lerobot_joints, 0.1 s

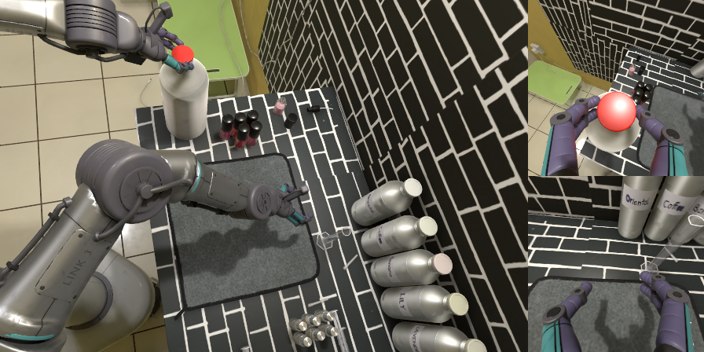R joints 105 -7 -39 84 163 -11 -30, 452 -393 890, 53 -53 -67, -62 -78 12, 49, tips 0 -31 96, 8 30 97, -8 30 97. L joints 118 -7 50 58 112 33 -53, 506 -68 1046, 64 -33 -70, -45 -89 1, 33, tips 0 23 96, 8 -21 97, -8 -22 97. Torso joints 329. Camera 192 -315 1545, 38 3 -92, 51 -84 19
{"right_j1.pos": 104.5, "right_j2.pos": -6.9, "right_j3.pos": -39.2, "right_j4.pos": 84.2, "right_j5.pos": 163.5, "right_j6.pos": -10.8, "right_j7.pos": -29.6, "right_grip.pos": 59, "right_thumb_x.pos": 0.0, "right_thumb_y.pos": -30.8, "right_thumb_z.pos": 96.1, "right_index_x.pos": 7.6, "right_index_y.pos": 29.8, "right_index_z.pos": 96.9, "right_middle_x.pos": -7.6, "right_middle_y.pos": 30.2, "right_middle_z.pos": 97.2, "left_j1.pos": 118.0, "left_j2.pos": -6.6, "left_j3.pos": 49.8, "left_j4.pos": 58.0, "left_j5.pos": 112.4, "left_j6.pos": 32.8, "left_j7.pos": -53.0, "left_grip.pos": 40, "left_thumb_x.pos": 0.0, "left_thumb_y.pos": 23.4, "left_thumb_z.pos": 96.1, "left_index_x.pos": 7.6, "left_index_y.pos": -21.1, "left_index_z.pos": 96.6, "left_middle_x.pos": -7.6, "left_middle_y.pos": -21.5, "left_middle_z.pos": 96.7, "t1.pos": 329.4}

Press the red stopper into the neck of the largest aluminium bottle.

{"right_j1.pos": 104.5, "right_j2.pos": -7.0, "right_j3.pos": -39.2, "right_j4.pos": 84.2, "right_j5.pos": 163.5, "right_j6.pos": -10.8, "right_j7.pos": -29.6, "right_grip.pos": 60, "right_thumb_x.pos": 0.0, "right_thumb_y.pos": -30.9, "right_thumb_z.pos": 96.1, "right_index_x.pos": 7.6, "right_index_y.pos": 30.0, "right_index_z.pos": 96.9, "right_middle_x.pos": -7.6, "right_middle_y.pos": 30.4, "right_middle_z.pos": 97.2, "left_j1.pos": 118.0, "left_j2.pos": -6.5, "left_j3.pos": 49.9, "left_j4.pos": 58.1, "left_j5.pos": 112.5, "left_j6.pos": 32.8, "left_j7.pos": -53.0, "left_grip.pos": 41, "left_thumb_x.pos": 0.0, "left_thumb_y.pos": 23.4, "left_thumb_z.pos": 95.1, "left_index_x.pos": 7.6, "left_index_y.pos": -21.7, "left_index_z.pos": 96.5, "left_middle_x.pos": -7.6, "left_middle_y.pos": -23.5, "left_middle_z.pos": 96.7, "t1.pos": 329.4}
